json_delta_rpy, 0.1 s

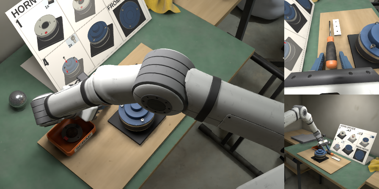R 600 326 29, 30 -67 -68, -91 -42 0, 44. Camera 0 494 1014, 48 -24 -84, -45 -89 1

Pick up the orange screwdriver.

{}
